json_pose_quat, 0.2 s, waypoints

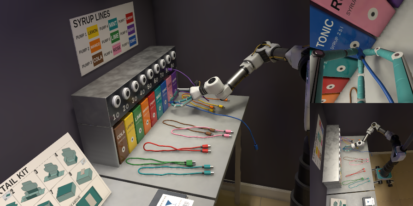R 767 -276 940, 90 1 -44, -44 -1 -90, 11, tips 0 -15 197, 8 5 198, -10 5 198. Base. Camera 143 1255 1681, 40 -82 -41, -91 -39 -10
{"arm": {"position": [0.767, -0.276, 0.940], "rotation": [0.376, -0.604, 0.595, -0.373], "gripper": 0.011, "thumb": [0.000, -0.015, 0.197], "index": [0.008, 0.005, 0.198], "middle": [-0.010, 0.005, 0.198]}, "base": [0.000, 0.000, 0.000]}

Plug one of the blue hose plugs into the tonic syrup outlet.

{"arm": {"position": [0.769, -0.277, 0.939], "rotation": [0.375, -0.604, 0.594, -0.375], "gripper": 0.026, "thumb": [0.000, 0.007, 0.188], "index": [-0.023, -0.012, 0.181], "middle": [0.021, -0.013, 0.181]}}
